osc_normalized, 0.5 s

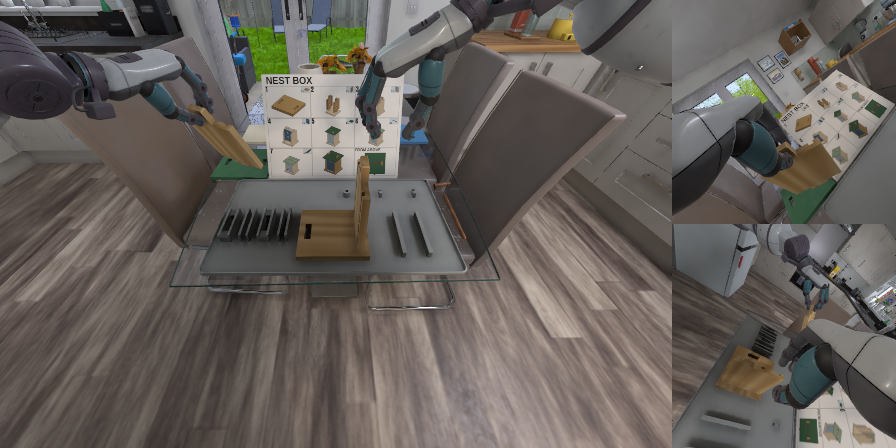R 684 -101 277, 5 4 -100, 14 99 4, 37, tips 21 29 153, 30 86 155, 6 87 154. L 791 294 262, 53 -18 -83, -73 40 -55, 9, tips 21 -44 153, 30 -73 155, 6 -74 155. Base. Head 0 46. Camera 259 0 466, 70 0 -72, 0 -100 0

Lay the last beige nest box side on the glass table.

[-0.129, 0.249, -0.049, -0.040, 0.037, 0.192, 0.38, 0.000, 0.000, 0.000, 0.000, 0.000, 0.000, 0.000, 0.000, 0.000, 0.458, 0.162, -0.085, -0.167, -0.139, 0.364, 1.00, 0.000, 0.000, 0.000, 0.000, 0.000, 0.000, 0.000, 0.000, 0.000, 0.000, 0.000, 0.000, 0.000, 0.000]
